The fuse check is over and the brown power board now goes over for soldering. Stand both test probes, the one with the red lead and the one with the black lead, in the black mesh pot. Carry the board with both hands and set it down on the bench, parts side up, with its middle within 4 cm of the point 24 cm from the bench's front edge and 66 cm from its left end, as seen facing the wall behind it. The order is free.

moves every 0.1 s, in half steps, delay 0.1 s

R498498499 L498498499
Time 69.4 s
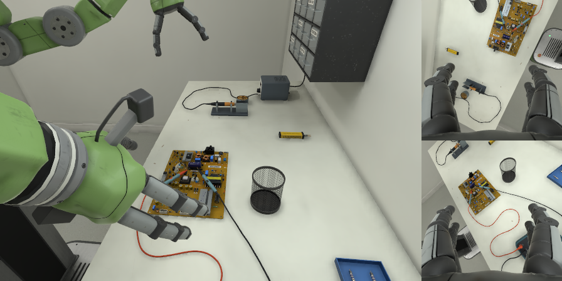C534 R477561308525575561573527437126t518426647i518574647m482574647r482426647e397547297 L476540434526595481404522481126t518574647i518426647m482426647r482574647e398524428

hold
hold
L496500501
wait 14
R496498501499498498500 L498498499500502500500t500499500i500501500m500501500r500499500
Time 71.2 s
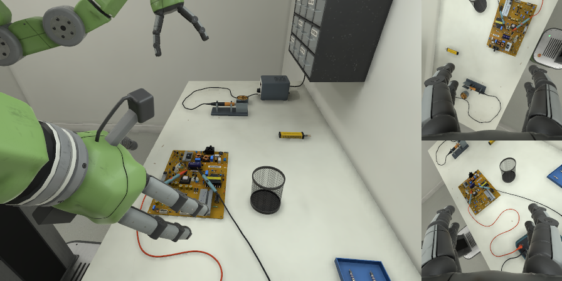C534 R477561308525575561573527437126t518426647i518574647m482574647r482426647e397547297 L476540434526595481404522481126t518574647i518426647m482426647r482574647e397524428

R493496502496492493500t500506500i500494500m500494500r500506500 L500500492502508499500t500494500i500506500m500506500r500494500
R493494504491484487500t500512500i500489500m500489500r500511500 L503500484505518497500t500488500i500512500m500512500r500488500
R490492505487474480500t500511500i500489500m500489500r500511500 L505502474506528495500t500489500i500512500m500512500r500488500
R488492507483466474500t500509499i500490499m500490499r500510499 L508504467508534494500t500491500i500511500m500511500r500489500
R485492508481462472500t500506500i500489500m500489500r500511500 L509506461509540492500t500494500i500511500m500511500r500489500
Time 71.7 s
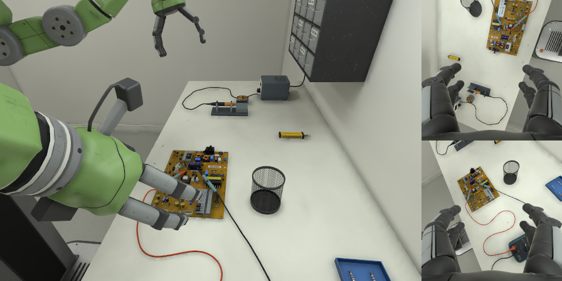C534 R476560309525577559583514447108t518438647i518562647m482562647r482438647e397547298 L477541430525595481403524496107t518562647i518439647m482439647r482561647e398523427

R485490508481460472500t500505500i500489500m500489500r500511500 L510504459509544490500t500495500i500511500m500511500r500489500
R483490508481460472500t500505500i500488500m500488500r500512500 L510504459509544490500t500495500i500511500m500511500r500489500
R485490510479460471500t500507500i500489498m500489498r500511498 L510506459510544493500t500493500i500511497m500511497r500489497
R485490510479458471500t500508500i500489493m500489493r500511493 L510506459510544493500t500492500i500511492m500511492r500489492
R485490510481458474500t500508500i500488487m500488487r500512487 L510504459509544492500t500491500i500512487m500512487r500488487
